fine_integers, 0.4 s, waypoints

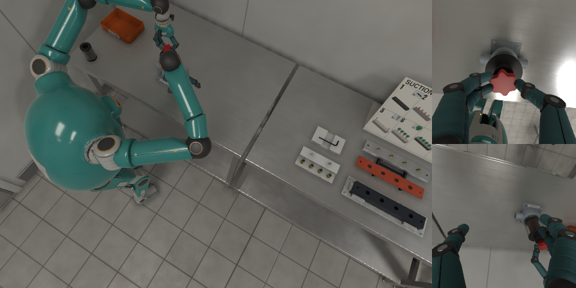R 448 -139 1156, 28 20 -94, -55 83 1, 122, tips 0 -71 145, 12 68 146, -12 68 146. L 528 91 1106, -1 0 -100, 40 -92 -1, 35, tips 0 27 145, 12 -27 146, -12 -25 146. Base. Camera 98 -716 2088, 27 27 -92, 76 -64 4
44799,-13882,115589,-8067,26836,1566,12189,0,-7051,14548,1152,6848,14645,-1151,6848,14645,52808,9053,110555,-30707,-6427,103,3534,0,2650,14483,1151,-2653,14630,-1152,-2534,14617,0,0,0

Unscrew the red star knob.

44787,-13867,115613,-8066,26831,1564,12196,0,-6976,14496,1151,6887,14634,-1152,6886,14634,52842,9037,110612,-24791,-19170,43,2052,0,-859,12810,1151,100,13572,-1152,179,13616,-17,6,0
